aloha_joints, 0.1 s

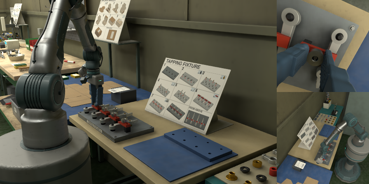R joints -40 35 107 0 39 41, 434 342 66, -1 0 -100, 2 100 0, 26. Torso joints 225. Base. Camera -344 -984 560, 60 75 -28, 78 -63 -3
[-0.701, 0.609, 1.863, 0.008, 0.677, 0.718, 0.29, 0.225, 0.000, 0.000, 0.000]

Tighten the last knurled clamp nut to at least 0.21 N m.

[-0.693, 0.613, 1.857, -0.003, 0.674, 1.261, 0.00, 0.226, 0.000, 0.000, 0.000]
